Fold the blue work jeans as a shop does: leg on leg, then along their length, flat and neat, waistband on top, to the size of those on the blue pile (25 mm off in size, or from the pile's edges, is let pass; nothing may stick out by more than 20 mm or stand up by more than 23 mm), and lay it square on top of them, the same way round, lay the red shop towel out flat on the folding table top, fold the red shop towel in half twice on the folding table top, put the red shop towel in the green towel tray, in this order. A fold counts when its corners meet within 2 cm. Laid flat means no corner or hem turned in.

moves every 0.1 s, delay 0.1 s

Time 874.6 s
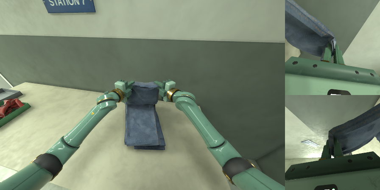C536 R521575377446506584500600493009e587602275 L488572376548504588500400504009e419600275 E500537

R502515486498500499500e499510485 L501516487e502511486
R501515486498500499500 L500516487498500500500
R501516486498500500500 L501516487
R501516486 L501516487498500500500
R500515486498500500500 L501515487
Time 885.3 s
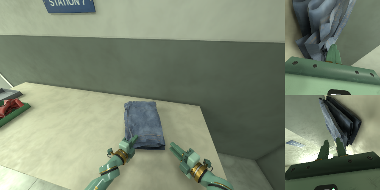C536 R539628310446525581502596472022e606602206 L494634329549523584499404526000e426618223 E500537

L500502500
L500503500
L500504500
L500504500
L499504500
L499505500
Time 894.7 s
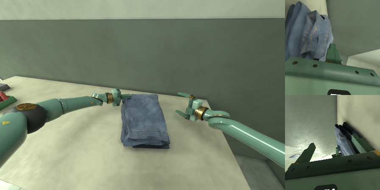C536 R555597361447525581502596472110e626578258 L480602385585524548521403511000e413559297 E500537

L500510500
L501510499
L500510499
L500510499
hold
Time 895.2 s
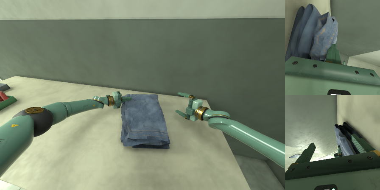C536 R555597361447525581502596472110e626578258 L481608385585524548521403511000e416563297 E500537

L500502499
R500499500
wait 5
L499499500
hold
hold
hold
L499502500
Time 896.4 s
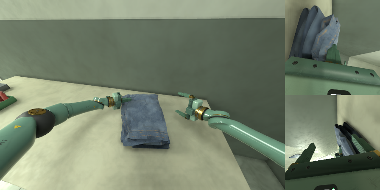C536 R555597361447525581502596472110e626577258 L480609385585524548521403511000e416563297 E500537

L499503500
L500503500
L500502500
L500503499
L499503499
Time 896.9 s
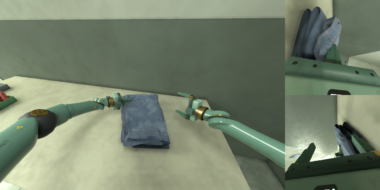C536 R555597361447525581502596472110e626577259 L480610385585524548521403511000e417565297 E500537

L499503499
hold
hold
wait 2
L499494500
L499486500
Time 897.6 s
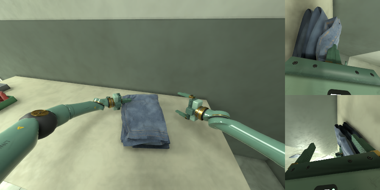C536 R555597361447525581502596472110e626578258 L480610385585524548521403511000e417564297 E500537

L500481500
L501480500
L500481499
L500485498
L499487499
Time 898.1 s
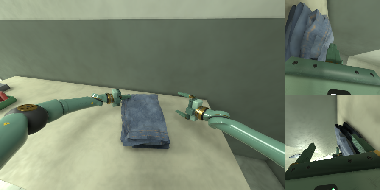C536 R555597361447525581502596472110e626577258 L480601385584524548521403512000e412558297 E500537

L500489498
L500490495
L500491491
L501492486
L502493482
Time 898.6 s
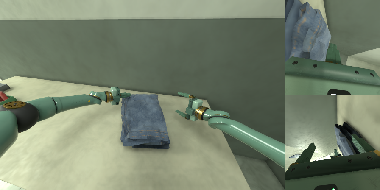C536 R555597361446525581502596472110e626577258 L480596382584524548521403512000e407554295 E500537

L502495479e482494492
L501497479
L501499486
hold
hold
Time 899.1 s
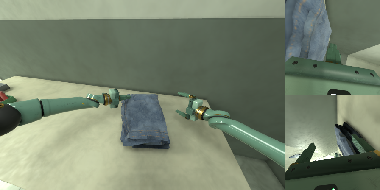C536 R555597361447525581502596472110e626577258 L481594374584524548521403511000e400552291 E500537

hold
hold
L501502490500503500500
L503505481500505500500
L503506477500506500500
L503506478500506500500
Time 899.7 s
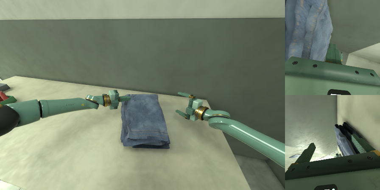C536 R555597361447525581502596472110e626577258 L482596369587524544522403511000e398553290 E500537

L503507478500507500500
L504507479500507500500
L502507487
L501508495
L500509499
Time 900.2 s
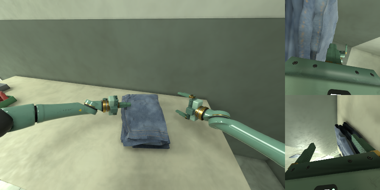C536 R555597361447525581502596472110e626577258 L483600360590524536523403508000e396555288 E500537

L500509499
L500509499
L500509499
L500509500
L500509500
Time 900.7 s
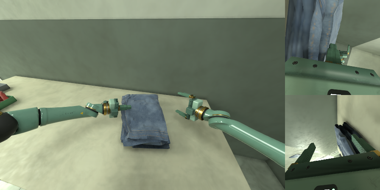C536 R555597361447525581502596472110e626577258 L483605360590524536523403508000e397558288 E500537

L500510499
L500509499
L500506500
L500501500
L499494499
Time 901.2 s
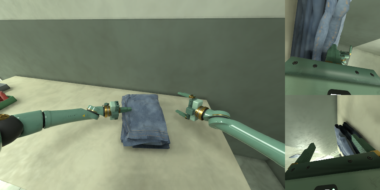C536 R555597361447525581502596472110e626577258 L484609360590524536522403508000e398561288 E500537

L498487499
L499484499
L501482500e498486502
L501482501
L500483501
